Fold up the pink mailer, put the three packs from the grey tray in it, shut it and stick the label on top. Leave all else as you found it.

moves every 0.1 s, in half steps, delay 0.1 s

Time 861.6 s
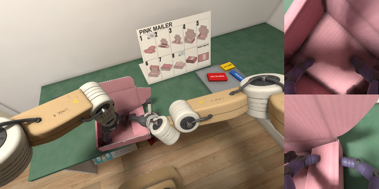C556 R485640316466572561594523526040t500467634i500523629e566574293 L456648299496600502555500584076t500547646i500454646e433552258

R500524496514502473500i500497500
Rt500504499i500494499
Rt500504500i500493498 Li500506502
Rt500505500i500492498
Rt500505499i500491497
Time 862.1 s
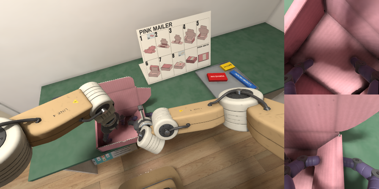C556 R486645317481570569597500526033t500472630i500521629e555580289 L456648299496600503555500584076t500547646i500454646e433552258

R498502496t500503500i500493498
R498502496500500500500t500501500i500495499
Ri500496499
Rt500501500i500495499
R500502500502502500500t500506498i500488494
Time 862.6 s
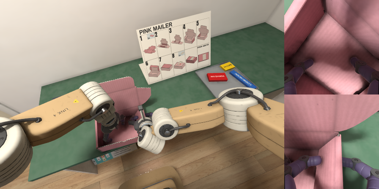C556 R486645317482570569597500526030t500474630i500520629e555579289 L456648299496600502555500584077t500547646i500454647e433552258

R503502506506502499500i500487494
R505502508506502499500t500508498i500485494
R505502508506502499500t500507499i500487495
R502502504t500507498i500488495 Li500506501
Rt500508498i500488495
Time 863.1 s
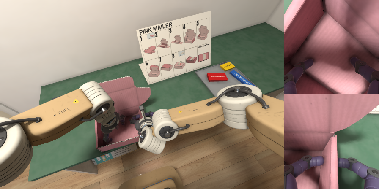C556 R487645319483567572597498525018t500479629i500513626e554578290 L456648299496600502555500584076t500547646i500454647e433552258

Rt500509498i500486494
Ri500485493 Li500506500
Rt500510496i500483491
Rt500511496i500482490
Li500505501
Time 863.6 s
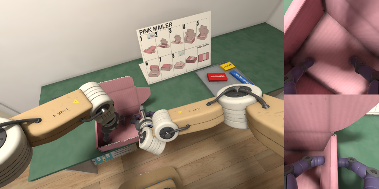C556 R487645319483567573597498525016t500480630i500513627e554578290 L456648299496600503555500584076t500547646i500455646e433552258

Rt500512496i500481489
Rt500511495i500481487
Li500505501
Rt500511495i500480486
R498502500 Li500504502
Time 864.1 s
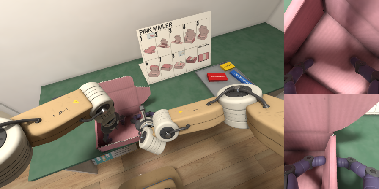C556 R488645319483567573597498525013t500482630i500512627e554578290 L456648299496600503555500584076t500547646i500455646e433552258

Rt500511495i500479485
hold
Rt500511495i500479484
Rt500513495i500477483
Ri500477484
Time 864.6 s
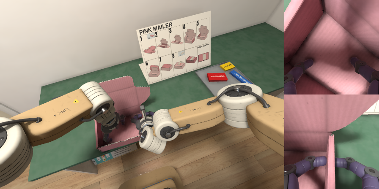C556 R488646319483567573597498524007t500485629i500509626e554577290 L456648299496600503555500584077t500547646i500454647e433552258

Rt500511496
Rt500510496i500478484
R492506495i500480485
R490512495t500508497i500481486
R492518495t500507497i500482487 Li500506501
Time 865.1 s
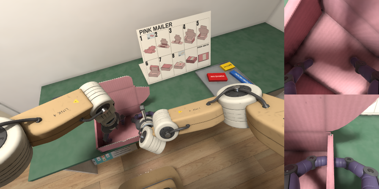C556 R488646319483566573597498524005t500487630i500508626e554577290 L456648299496600503555500584077t500547646i500453647e433552258

R494520495t500509493i500485493
R493520493 Li500506500
hold
Ri500484492
Li500506501
hold
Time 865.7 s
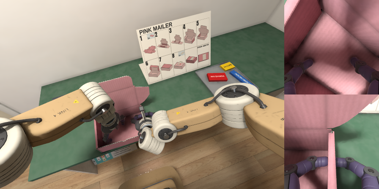C556 R487647319483566573597498524005t500488628i500509627e552577290 L456648299496600503555500584077t500547646i500453646e433552258

R495514494 Li500507501
R495518494t500507496
R495520494
R495524494
R495524494
Li500507502
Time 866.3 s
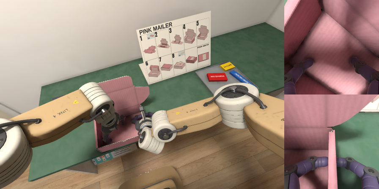C556 R487648319483567572597498524005t500488627i500510628e552577290 L456648299496600503555500584077t500547646i500454646e433552258

hold
hold
hold
R495516494t500505498i500489495
R495512494504500502500t500501500i500497499 Li500507501
R495506494504500504500t500498500i500501500
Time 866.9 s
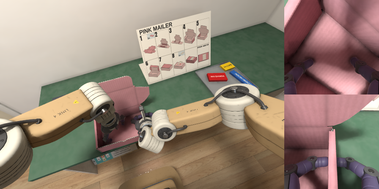C556 R487649319483568571597498525005t500488627i500510629e552577290 L456648299496600502555500584077t500547646i500454647e433552258

R497498494504498504500t500496500i500503500
R498490496t500493500i500507500
R498484496504500504500t500493502i500509501
Ri500509501
R502494498t500497502i500505501
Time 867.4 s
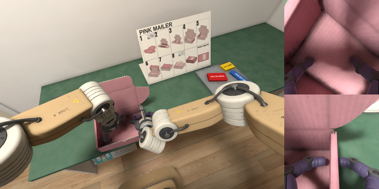C556 R486647319481567572597500526020t500481628i500518629e553576291 L456648299496600502554500584077t500547646i500454647e433552258

Ri500501501
Li500507500
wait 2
Li500508501
R500500498
hold
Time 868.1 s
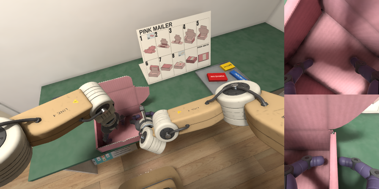C556 R487647319481566572597500526025t500479630i500520631e553576291 L456648299496600502554500584077t500547646i500454646e433552258

hold
hold
R498496504500496500500t500506500i500495500 L502478498t500493494i500514487
R497494508500494500500 L500450498506502499500t500489488i500513487
Ri500495500 L483428493515516509500t500488487i500509486
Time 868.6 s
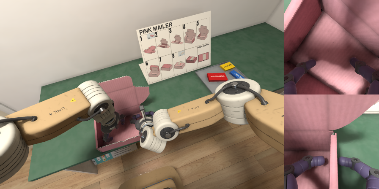C556 R486647320479566572596500527020t500482630i500518631e553575292 L456645299496600504555499584062t500543643i500464641e432551258

R498496498500498500500t500503500i500495500 L471422484525530516500t500489489i500507493
Ri500495500 L458428482532540523500t500492494i500503497
Rt500502500i500495500 L453446486537544529500i500502499
Rt500503501i500500499 L451470494539548531500t500497499i500502499
Rt500504501i500501500 L452494504539546531500t500503505i500506499
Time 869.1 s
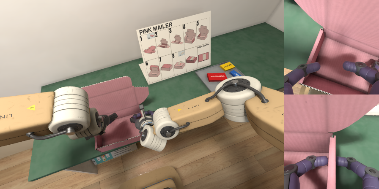C556 R486646320478566572596500529009t500486630i500512631e553574292 L446628298484592535580491559041t500528630i500471631e416536258

Rt500501498i500495497 L453512512541544531500t500497502i500515495
Rt500506494i500484491 L455524518541542529500t500498499i500501500e469536491
Rt500511491i500477485 L469540517530528519500e467558485
Ri500480487 L483552514519510510500e475570484
Ri500482489 L493550509512502505500e485562485
